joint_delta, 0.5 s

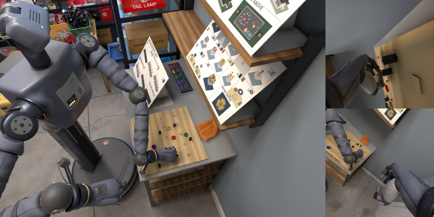R joints 36 77 -19 123 92 -73 -1, 441 -300 352, 0 0 -100, 76 64 0, 11, tips 17 28 107, 17 66 108, 6 43 74, -10 40 66, -21 39 60. L joints 58 -8 -111 54 15 -96 60, 559 59 29, 10 83 -55, -99 11 -1, 0, tips 17 -36 106, 19 -54 108, 7 -44 65, -10 -42 57, -22 -41 52. Torso joints 790. Base. Camera 662 -400 1082, -19 55 -81, 95 31 -1

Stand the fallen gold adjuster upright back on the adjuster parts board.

R501499500499500499500501t500500500i500500500m500500499r500500500l500500499 L499499500498501502499510t500509501i499488500m500500502r500500502l500500502 B500500500
